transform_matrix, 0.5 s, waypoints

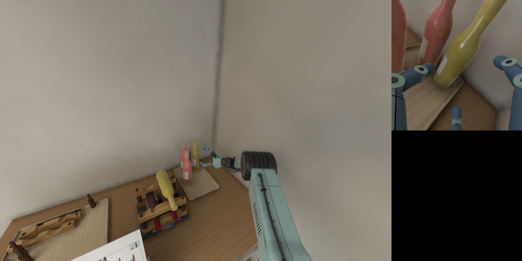R 736 -252 121, 86 40 -32, 41 -91 -2, 106, tips 0 -47 147, 61 36 147, -57 33 147. Base. Camera 50 168 743, 80 -41 -44, -45 -89 0
matrix: 0.296 0.411 0.862 0.736 0.113 -0.911 0.396 -0.252 0.948 -0.020 -0.316 0.121; gripper: 0.106; thumb: 0.000 -0.047 0.147; index: 0.061 0.036 0.147; middle: -0.057 0.033 0.147
base: 0.000 0.000 0.000

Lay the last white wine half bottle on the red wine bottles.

matrix: 0.287 0.404 0.868 0.745 0.122 -0.915 0.386 -0.255 0.950 -0.005 -0.312 0.116; index: 0.062 0.036 0.147; middle: -0.056 0.033 0.146
